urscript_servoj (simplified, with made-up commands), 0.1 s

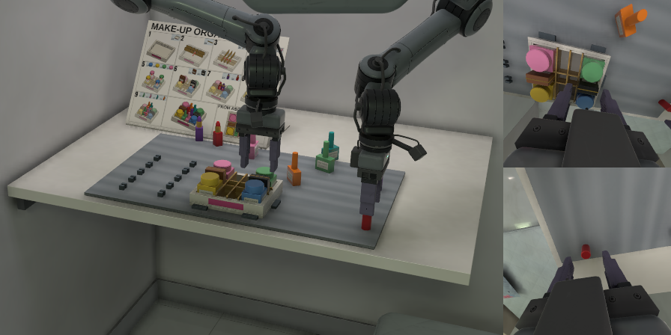R joints 48 29 -132 123 -49 -63 111, 58 -155 69, 0 0 -100, 89 -45 0, 56. L joints 59 16 -114 112 -70 -40 160, 203 55 102, 0 0 -100, -43 -90 0, 55. Torso joints 585. Base. Camera -1319 312 767, 90 -14 -40, -14 -99 3
right: servoj([0.8442, 0.5011, -2.3053, 2.1461, -0.8527, -1.1009, 1.9415])
right: rq_move(103)
left: servoj([1.0262, 0.2761, -1.9948, 1.9601, -1.2302, -0.6968, 2.8001])
left: rq_move(106)
set_torso([0.585])
set_base([0.000, 0.000, 0.0000])

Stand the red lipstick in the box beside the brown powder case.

right: servoj([0.8435, 0.5026, -2.3004, 2.1499, -0.8635, -1.1022, 1.9485])
left: servoj([1.0819, 0.3153, -1.9500, 1.9576, -1.2439, -0.6261, 2.8385])
set_torso([0.583])
set_base([0.000, 0.000, -0.0002])
